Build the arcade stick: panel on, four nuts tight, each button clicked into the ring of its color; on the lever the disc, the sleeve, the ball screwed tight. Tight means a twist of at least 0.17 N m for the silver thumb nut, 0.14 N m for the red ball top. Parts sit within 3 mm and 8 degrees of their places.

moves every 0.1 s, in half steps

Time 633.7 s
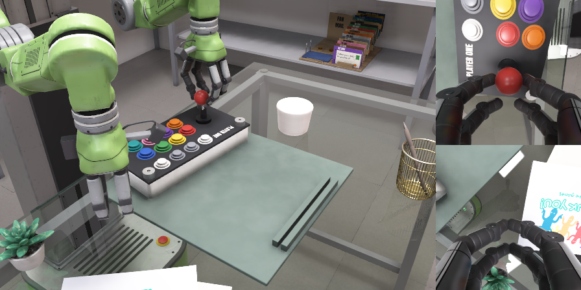C533 R459608374498600498523498403000t518495647i518505646m482507646r482496646e406565429 L491608472499600498422500562029t519523647i518477647m482484645r482517646e445573526

hold
L501502502
L501506502t500495499i500506498r500499500e498500501
L500508500i500507498m500501500e498500501
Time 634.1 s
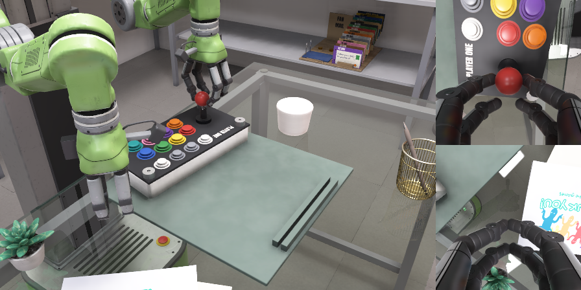C533 R459608374498600498523498403000t518495647i518505646m482507646r482496646e406565429 L492609472499600498422500562029t519523647i518477647m482484646r482518646e445573526

L499506498e498502501
L500504500
Li500505499m500499500
Lr500501500
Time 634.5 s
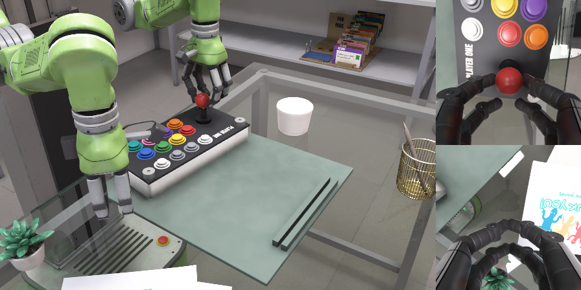C533 R459608374498600498523498403000t518495647i518505646m482506646r482496646e406565429 L492610472499600498422500562028t519522647i518478647m482484646r482517646e445573526

Lt500497499i500504499r500502500
Lm500498501
L498502501
L498506501t500496499m500499500
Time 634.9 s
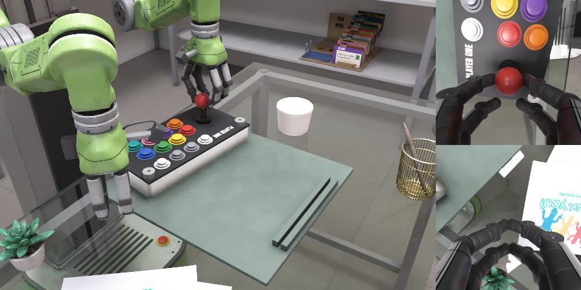C533 R459608374498600498523498403000t518495647i518506647m482507646r482496646e406565429 L492610472499600498422500562029t519523647i518477647m482482646r482519646e445573526

Lt500495499i500507499m500502500r500499500e497500504
Li500507498m500502499r500498499
Lt500495498m500502499
Lr500499500
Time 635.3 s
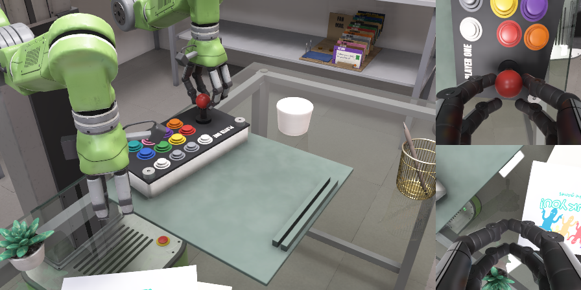C533 R459608374498600498523498403000t518495647i518506647m482507646r482496646e406565429 L492611472499600498422500562028t519522647i518478647m482484645r482517645e445573526

Lt500496499i500505499m500499501r500501501
Lt500495499i500507499m500500501r500500501
Lt500496499i500506499m500501500r500498500
Lt500499499i500502499m500501499r500499499
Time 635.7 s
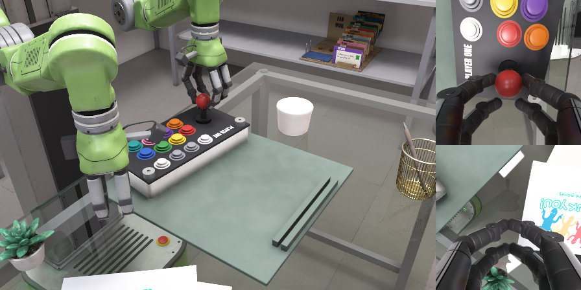C533 R459608374498600498523498403000t518495647i518506647m482507646r482496646e406565429 L492611472499600498422501562029t519522647i518477648m482484646r482517646e445573526

Lt500501499i500500499m500500499r500501499
Lt500501500i500499500m500498500r500502500
Lt500502500i500498500m500497500r500503500
Lt500502500i500497500m500496500r500504500
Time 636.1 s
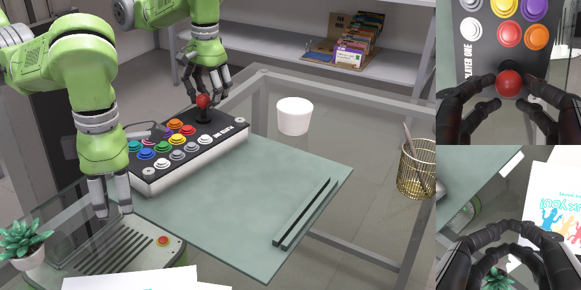C533 R459608374498600498523498403000t518495647i518506647m482507646r482496646e406565429 L492611472499600498422501562033t519525647i518476647m482483645r482519645e445573526

Lt500505500i500494500m500492501r500507501
Lt500506500i500493500m500488501r500510501
L498500501r500509501
Lm500493501
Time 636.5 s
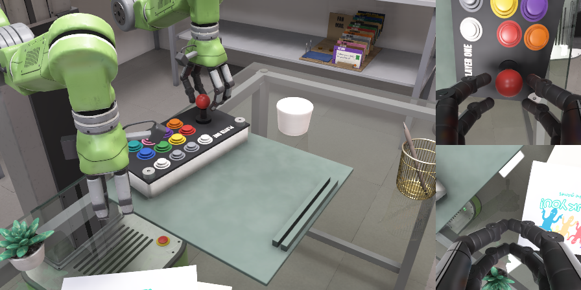C533 R459608374498600498523498403000t518495647i518506647m482507646r482496646e406565429 L492611472499600498422500562045t519531647i518469647m482472646r482528646e445573526

Li500499499m500496500
Lm500498500r500502500
hold
hold
L494496494
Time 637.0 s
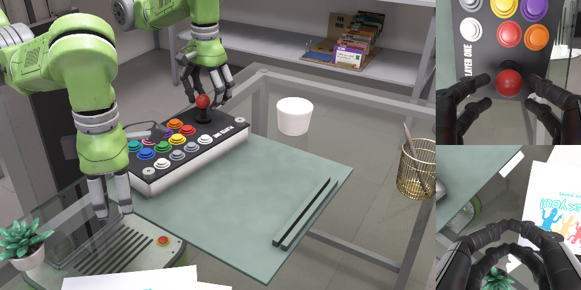C533 R459608374498600498523498403000t518495647i518506647m482507646r482496646e406565429 L491611472499600498422500562046t519531647i518469646m482469646r482531646e445573526

L489494488
L486496487
L487498489500492500500t500497499i500502500m500503500r500498500
L493498495500460500500
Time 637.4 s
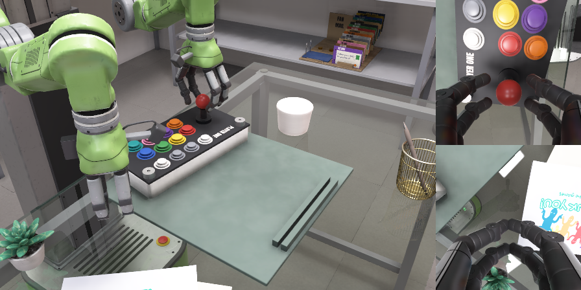C533 R459608374498600498523498403000t518495647i518506647m482507646r482496646e406565429 L489610469499600499418500557044t519530646i518469646m482470647r482530646e445573526

L498500501500424500500t500494499i500508499m500508499r500492499
L501500502499408498500t500496500i500504500m500504500r500496500
L500500500499412498500t500496500i500504500m500504500r500496500
L498498501500446500500t500500501i500500501m500501500r500500501
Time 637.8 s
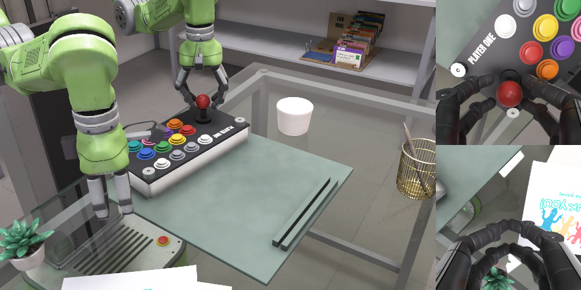C533 R459608374498600498523498403000t518495647i518506647m482507646r482496646e406565429 L489610468501600498400501498034t519524646i518474646m482476646r482525646e446575525

Lt500496500i500507499m500507499r500493499
Lt500499500i500501500m500501500r500499500
Lt500497499i500504499m500504499r500496499
Lt500498501i500501501m500501501r500499501
Lt500496501i500504501m500503501r500497501
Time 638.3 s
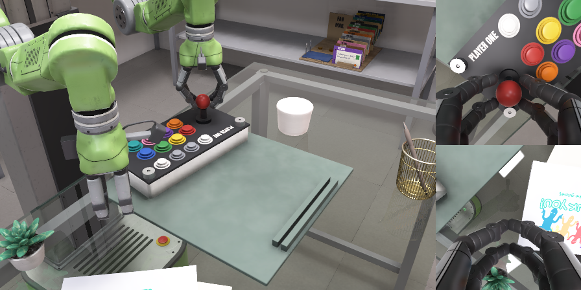C533 R459608374498600498523498403000t518495647i518506647m482507646r482496646e406565429 L489610468501600499400501495027t519521647i518478646m482480646r482521646e446575525

Lt500496501m500503501r500497501
Lt500494500i500505500m500505500r500495500
Lt500494500i500506500m500505500r500495500
Lt500494500i500506500m500505500r500495500
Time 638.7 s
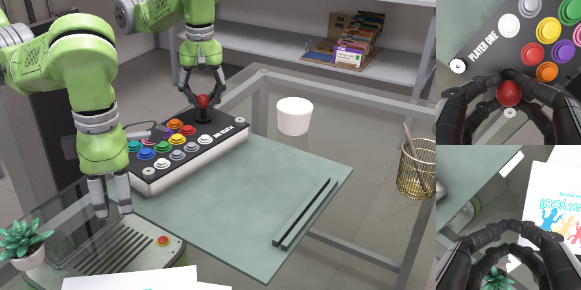C533 R459608374498600498523498403000t518495647i518506647m482507646r482496646e406565429 L489610468501600499400501495015t519515647i518484647m482484647r482517647e446575525

Lt500494500i500506500m500505500r500499500
Lt500500499i500506499m500500499
Lt500495498i500505498m500506498r500493498
Lt500491496i500510495m500512495r500487495
Lt500490496i500511495m500513495r500485494
Lm500513495
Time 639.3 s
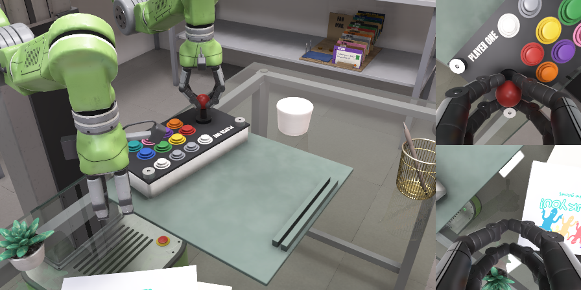C533 R459608374498600498523498403000t518495647i518506647m482507646r482496646e406565429 L489610468501600499400501495008t519512646i518488646m482486646r482515646e446575525

Lr500487495
hold
Lt499491496i500511495m500513495
Lr500487495
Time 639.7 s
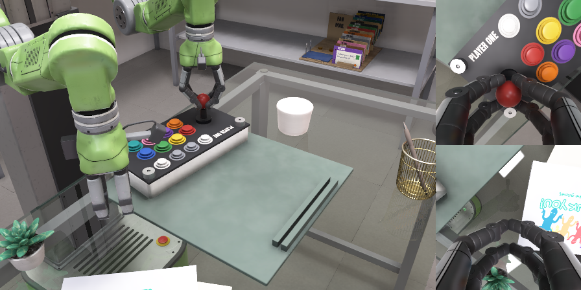C533 R459608374498600498523498403000t518495647i518506647m482507646r482496646e406565429 L489610468501600499400501495006t519511646i518489646m482488646r482513646e446575525

Li500511495
L498500501500506500500t499491496i500511495m500514494r500488495
L498498501500518500500i500510496r500490496
L499498503500548500500m500515494
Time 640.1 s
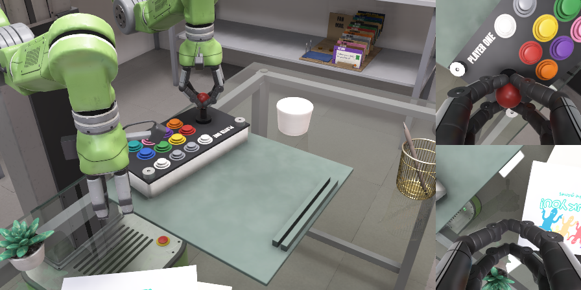C533 R459608374498600498523498403000t518496647i518505646m482506646r482496646e406565429 L489610468501600499400501507000t519508645i518493644m482491645r482508644e446575525

L499500503500584500500t499493497i500509496m500511495r500491496
L499502503498606501500t499492497i500510496m500512495r500490496
L498500501498614501500
L500500500500616500500
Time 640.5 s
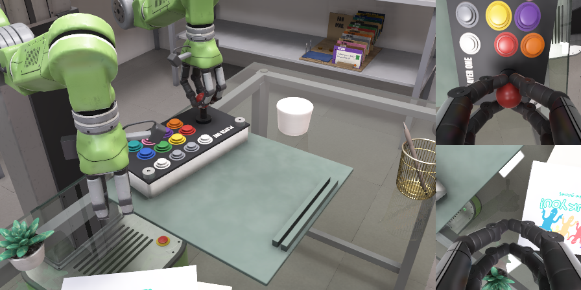C533 R459608374498600498523498403000t518495647i518506647m482506646r482496646e406565429 L489610469499600498435501576000t520508645i518493644m482490645r482509645e445572526

L500498500500616500500r500489495
L498498501500614500500
L499498503500614500500
L499498503500614500500e499490503
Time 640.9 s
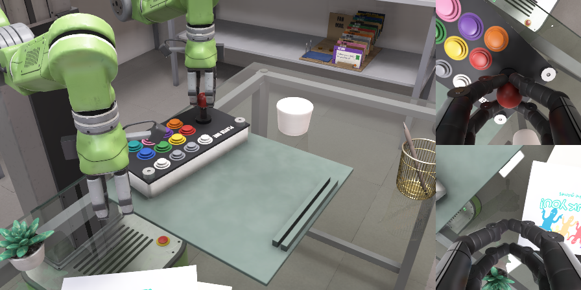C533 R459608374498600498523498403000t518495647i518506647m482506646r482496646e406565429 L490610469498600500518501598000t520508645i518492644m482490645r482511645e444567527

L499500503500614500500e500500500
L499500503500616500500e500502500
L499500503500616500500e500502500
L498500501500614500500e500502500
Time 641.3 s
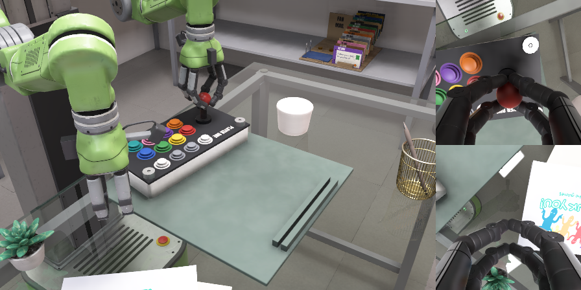C533 R459608374498600498523498403000t518495647i518506647m482506646r482496646e406565429 L490610468498600502587501549000t520507645i518491645m482491645r482512645e444567527

L498500501500614500500e498500501
L498500501500616500500e498500501
L499500503500616500500e498500501
L499500503500616500500e498500501
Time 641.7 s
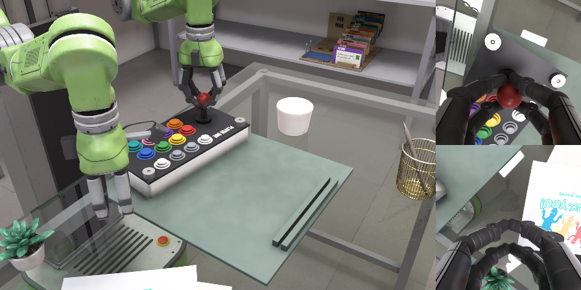C533 R459608374498600498523498403000t518495647i518506647m482506646r482496646e406565429 L490610468500600502593501464000t520507645i518491645m482491645r482512645e444567527

L498500501500616500500e498502501
L498500501500614500500e500504500
L498500501500614500500e498500501
L499500503498616501500e498498501
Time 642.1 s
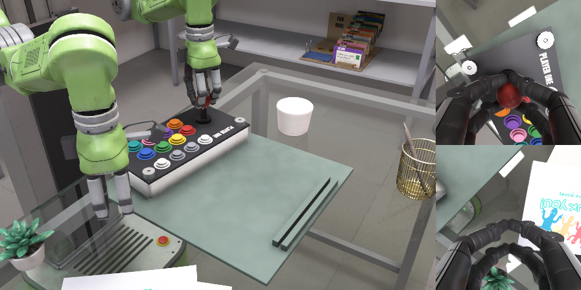C533 R459608374498600498523498403000t518495647i518506647m482506646r482496646e406565429 L490610468501600502532501405000t521507645i518491644m482491645r482513645e444567527

L499502503498616501500e500500500
L500500500500614500500e500502500
L500500500500614500500e502502499
L501500502500616500500e500502500
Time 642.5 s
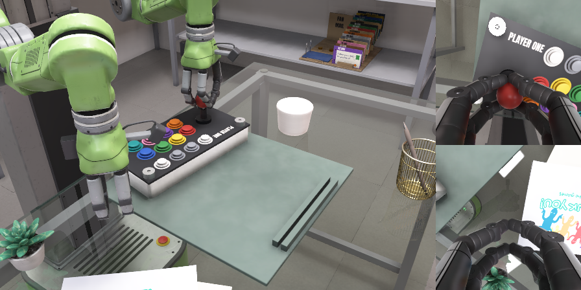C533 R459608374498600498523498403000t518495647i518506647m482506646r482496646e406565429 L489610468502600500448501415000t521507645i518491644m482491645r482513646e444567527

L499500503500616500500
L499500503499588498500t499495497i500509496m500510495r500487495
L499500503499542498500t499503499i500501499m500501498r500496498
Lt499512502i500490502m500491501r500506501e502504499
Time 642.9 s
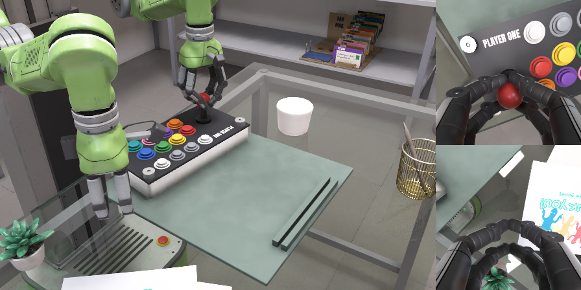C533 R459608374498600498523498403000t518495647i518506647m482506646r482496646e406565429 L489610468502600499412501452001t521508644i518491644m482490645r482514646e444565528

Lt498515502i500487503m500487502r500509501
Lt497515502i500486503m500487502r500509501
Lt498511501i500493501m500493501r500507500
Lt499502500r500502500
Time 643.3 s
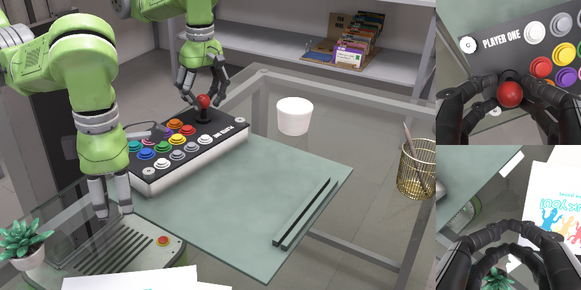C533 R459608374498600498523498403000t518495647i518506647m482506646r482496646e406565429 L489610468502600499413501452031t518525647i518478647m482478647r482523647e444565527

Lt500498500
L498500501498474501500
L498500501498430501500r500499500
L498498501500398500500
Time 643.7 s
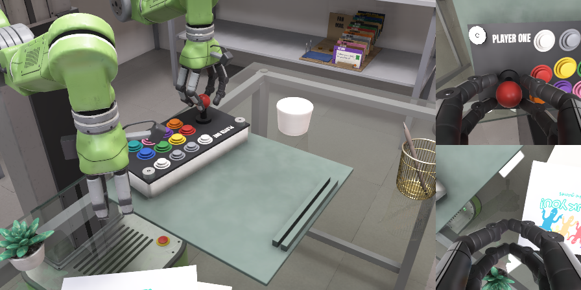C533 R459608374498600498523498403000t518495647i518506647m482506646r482496646e406565429 L489610468502600499435501424028t518522647i518478647m482478647r482523647e444567527

L500498500500390500500
L498500501500388500500e504508495
L496500502500388500500
L496500502500388500500e502502499
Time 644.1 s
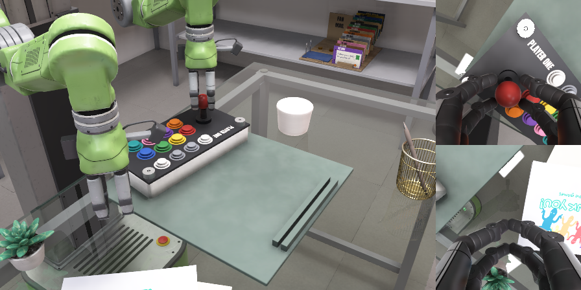C533 R459608374498600498523498403000t518495647i518506647m482506646r482496646e406565429 L489610468502600501514500401028t518522647i518478647m482478647r482522647e444570527

L498500501500388500500e502496499
L501500502500388500500e502496499
L499500503500388500500e500500500
L499498503500388500500e500498500
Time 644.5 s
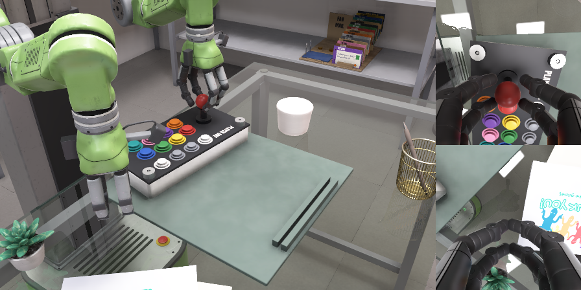C533 R459608374498600498523498403000t518495647i518506647m482506646r482496646e406565429 L490610468500600502584501446028t518522647i518478647m482478647r482522647e444570527

L498498501500388500500e502498499
L498498501500388500500e502500499
L498498501500388500500e502500499
L498498501500388500500e502500499
